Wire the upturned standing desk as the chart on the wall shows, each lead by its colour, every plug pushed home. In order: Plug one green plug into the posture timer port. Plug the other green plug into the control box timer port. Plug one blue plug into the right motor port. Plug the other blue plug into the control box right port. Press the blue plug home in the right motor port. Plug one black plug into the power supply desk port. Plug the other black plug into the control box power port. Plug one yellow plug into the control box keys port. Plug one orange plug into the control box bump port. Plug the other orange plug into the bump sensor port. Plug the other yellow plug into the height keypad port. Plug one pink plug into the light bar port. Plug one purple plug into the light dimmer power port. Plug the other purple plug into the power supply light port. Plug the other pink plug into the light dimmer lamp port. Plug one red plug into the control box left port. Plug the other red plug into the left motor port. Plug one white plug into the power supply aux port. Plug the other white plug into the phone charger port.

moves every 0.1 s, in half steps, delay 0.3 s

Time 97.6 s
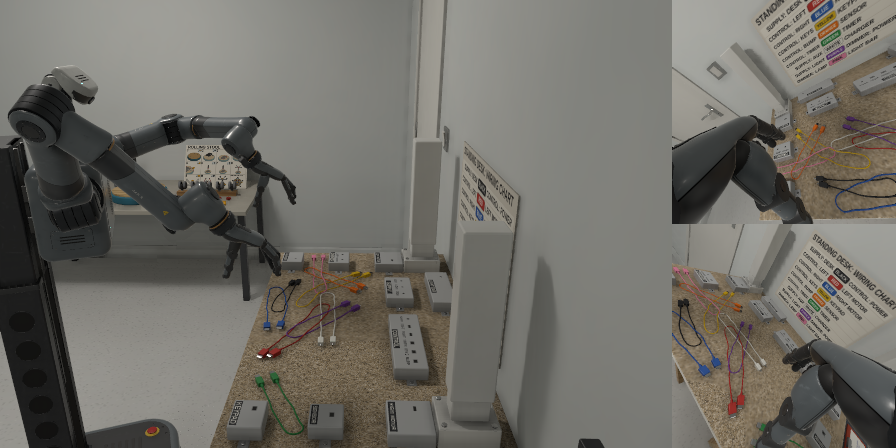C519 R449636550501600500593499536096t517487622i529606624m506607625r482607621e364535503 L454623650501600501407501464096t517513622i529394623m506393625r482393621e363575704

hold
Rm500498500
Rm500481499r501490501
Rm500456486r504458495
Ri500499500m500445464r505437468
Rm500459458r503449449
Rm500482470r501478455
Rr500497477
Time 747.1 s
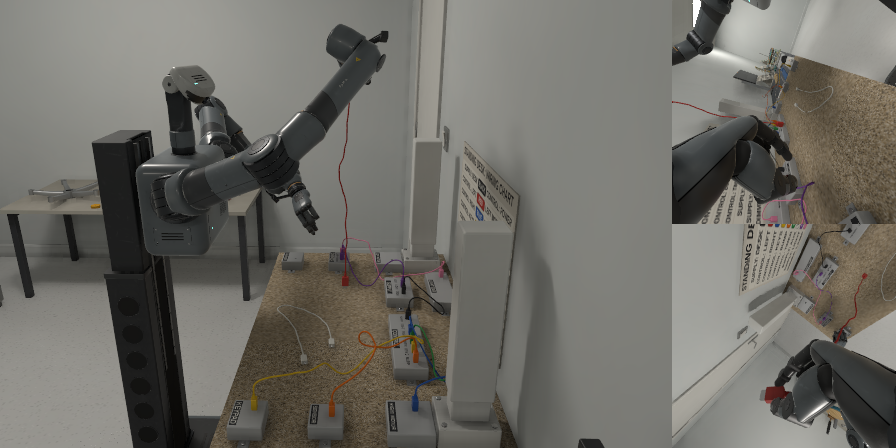C519 R522517622512475596516596523007t517529624i525560625m506545564r486543556e469561517 L480657679555582486498518598010t517472624i525435625m506456575r487460566e393563721

hold
hold
hold
hold
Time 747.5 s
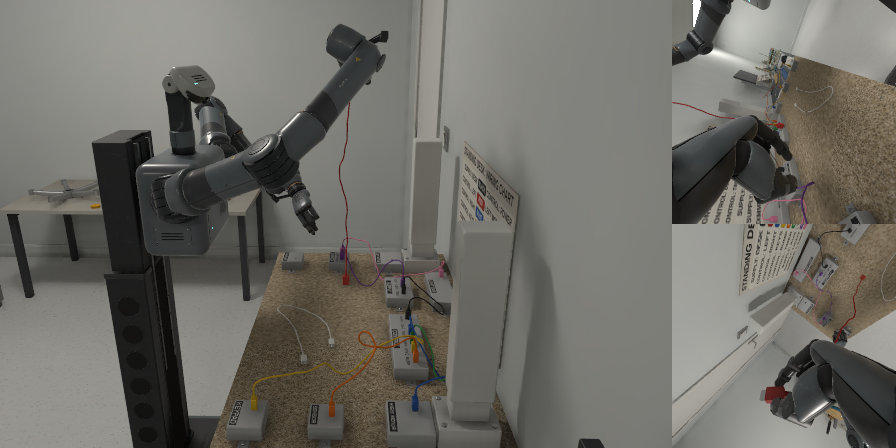C519 R522517622512475596516596523007t517529624i525560625m506545564r486543556e469561517 L480657679555582486498518598010t517472624i525435625m506456575r487460566e393563721

hold
hold
hold
hold
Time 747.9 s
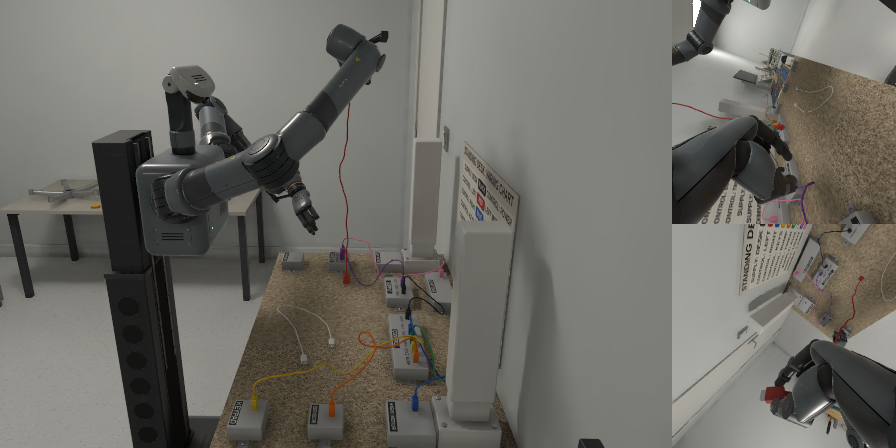C519 R522517622512475596516596523007t517529624i525560625m506545564r486543556e469561517 L480657679555582486498518598010t517472624i525435625m506456575r487460566e393563721

hold
hold
hold
hold
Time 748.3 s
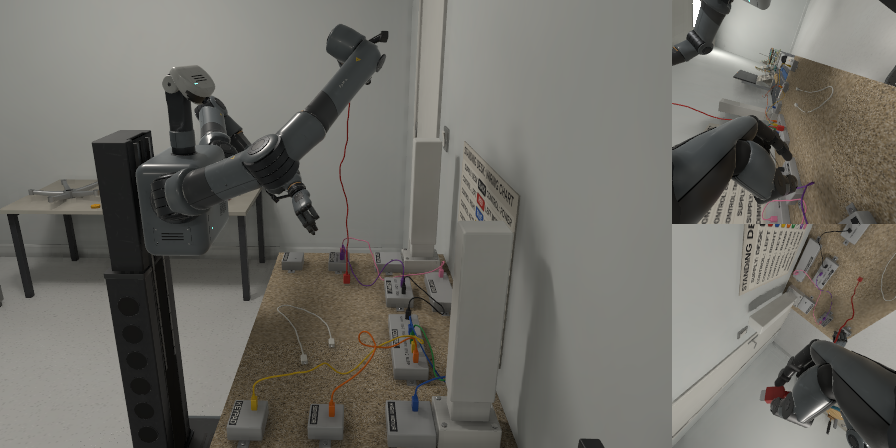C519 R522517622512475596516596523007t517529624i525560625m506545564r486543556e469561517 L480657679555582486498518598010t517472624i525435625m506456575r487460566e393563721

hold
hold
hold
hold
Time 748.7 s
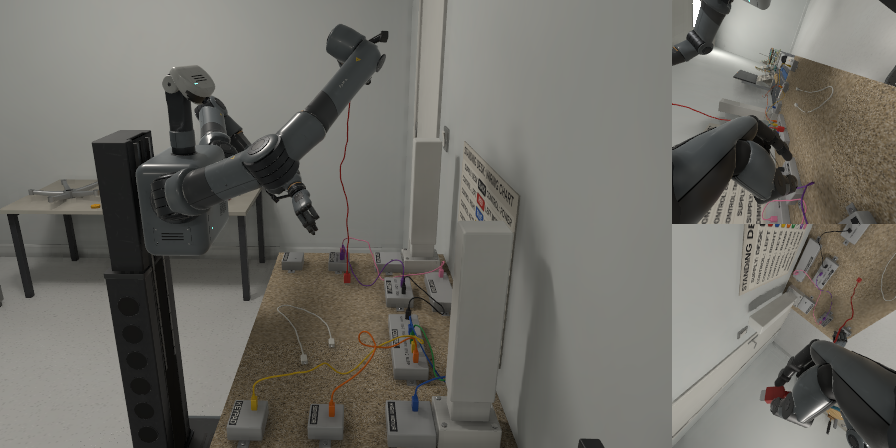C519 R522517622512475596516596523007t517529624i525560625m506545564r486543556e469561517 L480657679555582486498518598010t517472624i525435625m506456575r487460566e393563721

hold
hold
hold
hold
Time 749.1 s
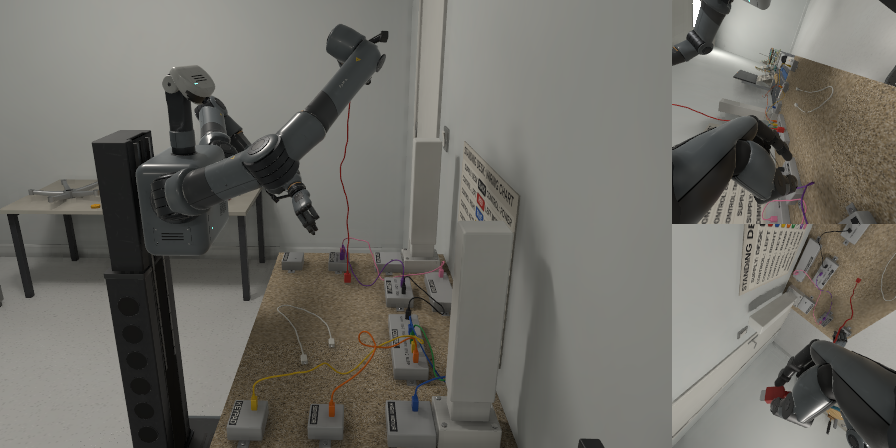C519 R522517622512475596516596523007t517529624i525560625m506545564r486543556e469561517 L480657679555582486498518598010t517472624i525435625m506456575r487460566e393563721

hold
hold
hold
hold
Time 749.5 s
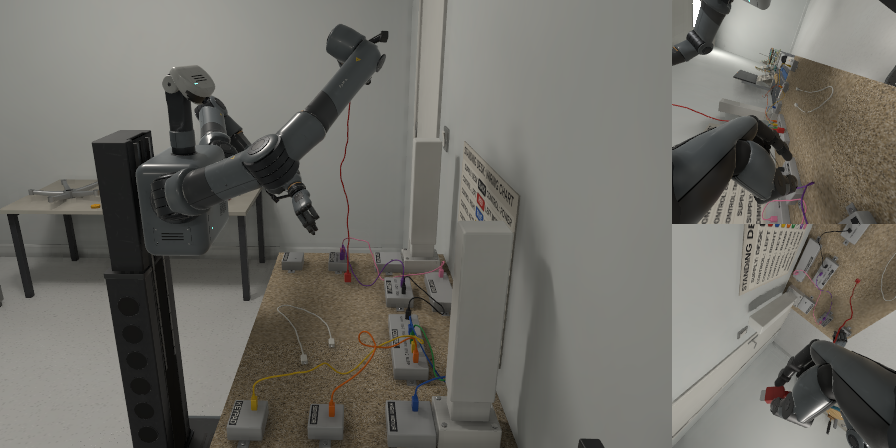C519 R522517622512475596516596523007t517529624i525560625m506545564r486543556e469561517 L480657679555582486498518598010t517472624i525435625m506456575r487460566e393563721

hold
hold
hold
Rt501509498i499489496
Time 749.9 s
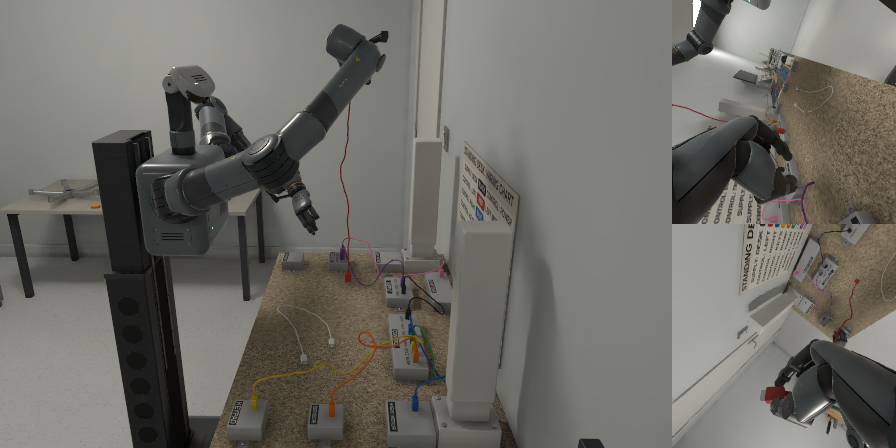C519 R522517622512475596516596523007t517529624i525560625m506545564r486543556e469561517 L480657679555582486498518598010t517472624i525435625m506456575r487460566e393563721

hold
hold
hold
hold
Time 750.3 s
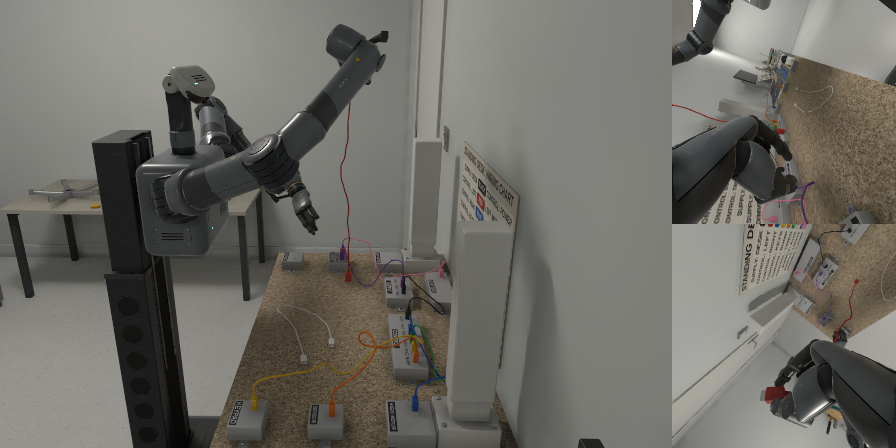C519 R522517622512475596516596523007t517529624i525559625m506545564r486543556e469561517 L480657679555582486498518598010t517472624i525435625m506456575r487460566e393563721

Rt503510497
hold
hold
hold
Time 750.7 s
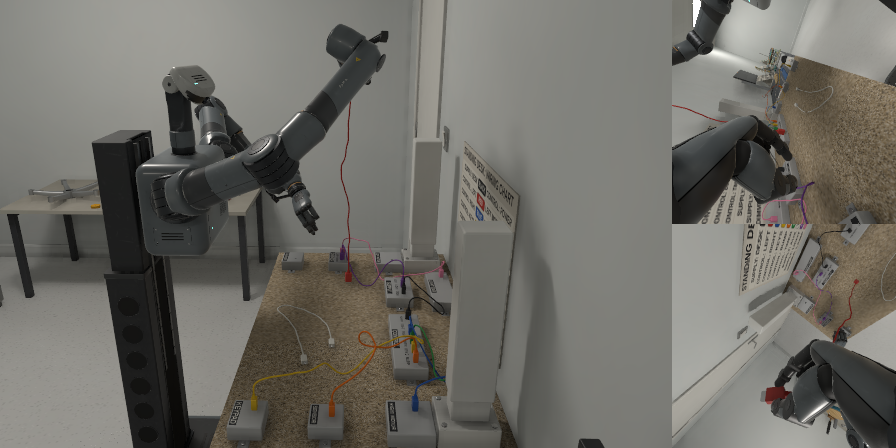C519 R522517622512475596516596523007t516529624i525559625m506545564r486543556e469561517 L480657679555582486498518598010t517472624i525435625m506456575r487460566e393563721

hold
hold
hold
hold
